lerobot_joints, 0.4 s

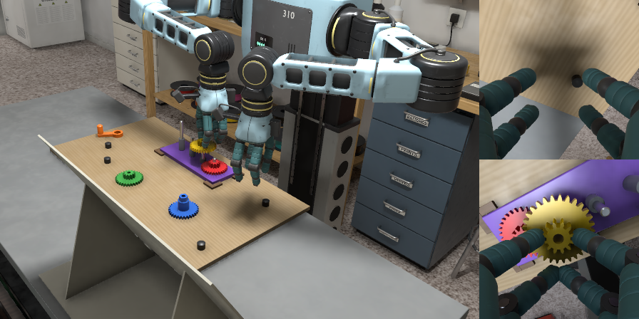R joints 94 16 -99 111 -90 82 31, 349 19 87, 2 -1 -100, -44 -90 0, 20, tips 19 -19 130, 19 18 130, -19 5 130, -19 -5 130. L joints 91 62 -93 123 -91 88 -94, 400 214 106, 0 0 -100, -91 -42 0, 37, tips 19 27 131, 19 -27 131, -19 -26 131, -19 26 131. Torso joints 729. Base. Camera 1020 806 608, -61 -62 -49, -73 68 4
{"right_j1.pos": 93.9, "right_j2.pos": 15.6, "right_j3.pos": -98.5, "right_j4.pos": 111.2, "right_j5.pos": -90.3, "right_j6.pos": 82.1, "right_j7.pos": 31.3, "right_grip.pos": 18, "right_thumb_x.pos": 18.5, "right_thumb_y.pos": -18.6, "right_thumb_z.pos": 130.2, "right_index_x.pos": 18.6, "right_index_y.pos": 17.8, "right_index_z.pos": 130.2, "right_middle_x.pos": -18.6, "right_middle_y.pos": 5.2, "right_middle_z.pos": 129.7, "right_ring_x.pos": -18.6, "right_ring_y.pos": -5.5, "right_ring_z.pos": 129.8, "left_j1.pos": 90.9, "left_j2.pos": 61.8, "left_j3.pos": -92.9, "left_j4.pos": 122.6, "left_j5.pos": -90.8, "left_j6.pos": 88.0, "left_j7.pos": -94.2, "left_grip.pos": 33, "left_thumb_x.pos": 18.9, "left_thumb_y.pos": 26.6, "left_thumb_z.pos": 131.0, "left_index_x.pos": 18.6, "left_index_y.pos": -26.7, "left_index_z.pos": 131.2, "left_middle_x.pos": -18.6, "left_middle_y.pos": -26.4, "left_middle_z.pos": 131.0, "left_ring_x.pos": -18.6, "left_ring_y.pos": 26.2, "left_ring_z.pos": 131.3, "t1.pos": 729.0, "forward.pos": 0.0, "left.pos": 0.0, "turn_left.pos": 0.0}

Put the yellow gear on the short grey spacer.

{"right_j1.pos": 92.8, "right_j2.pos": 15.4, "right_j3.pos": -99.7, "right_j4.pos": 110.6, "right_j5.pos": -91.5, "right_j6.pos": 81.1, "right_j7.pos": 31.0, "right_grip.pos": 5, "right_thumb_x.pos": 18.6, "right_thumb_y.pos": -6.3, "right_thumb_z.pos": 126.2, "right_index_x.pos": 18.6, "right_index_y.pos": -1.4, "right_index_z.pos": 122.7, "right_middle_x.pos": -18.6, "right_middle_y.pos": -10.2, "right_middle_z.pos": 121.5, "right_ring_x.pos": -18.6, "right_ring_y.pos": 10.0, "right_ring_z.pos": 121.5, "left_j1.pos": 90.9, "left_j2.pos": 61.8, "left_j3.pos": -92.9, "left_j4.pos": 122.5, "left_j5.pos": -90.8, "left_j6.pos": 88.0, "left_j7.pos": -94.2, "left_grip.pos": 33, "left_thumb_x.pos": 19.0, "left_thumb_y.pos": 26.5, "left_thumb_z.pos": 131.0, "left_index_x.pos": 18.6, "left_index_y.pos": -26.3, "left_index_z.pos": 131.2, "left_middle_x.pos": -18.6, "left_middle_y.pos": -27.1, "left_middle_z.pos": 131.6, "left_ring_x.pos": -18.6, "left_ring_y.pos": 26.3, "left_ring_z.pos": 131.2, "t1.pos": 729.0, "forward.pos": 0.1, "left.pos": 0.0, "turn_left.pos": 0.0}
